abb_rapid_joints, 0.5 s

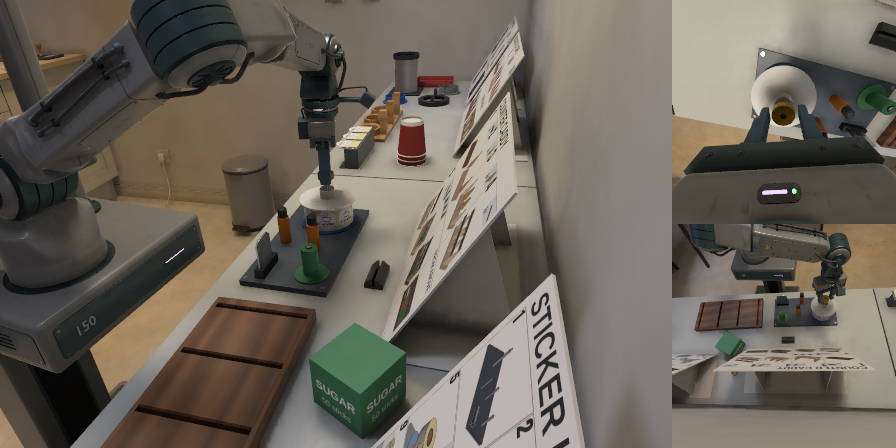R joints 2 60 80 107 -62 73 -106, 374 371 880, -2 1 -100, 40 -92 -1, 40. Torso joints 451. Camera 745 -404 1235, -37 80 -48, 92 38 -6
MoveAbsJ [1.8,60.1,80.5,106.5,-62.0,73.3,-105.6], vmax, fine, tool0;
g_MoveTo 40.3;
Set_torso [450.7];

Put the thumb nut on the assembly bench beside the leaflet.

MoveAbsJ [1.4,57.7,78.3,106.5,-59.8,70.9,-92.1], vmax, fine, tool0;
g_MoveTo 40.0;
